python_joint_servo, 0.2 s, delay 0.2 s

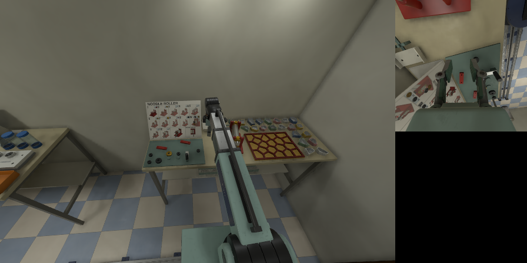R joints -4 98 94 92 0 -99 -72, 687 41 154, 0 -1 -100, -97 24 0, 39. Torso joints 605. Base. Camera 37 165 791, 72 -5 -69, -6 -100 0
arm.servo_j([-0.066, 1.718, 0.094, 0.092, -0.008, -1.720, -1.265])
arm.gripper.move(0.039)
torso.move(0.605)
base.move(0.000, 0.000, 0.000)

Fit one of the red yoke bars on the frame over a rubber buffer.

arm.servo_j([-0.204, 1.665, 0.112, 0.111, -0.003, -1.669, -1.081])
arm.gripper.move(0.036)
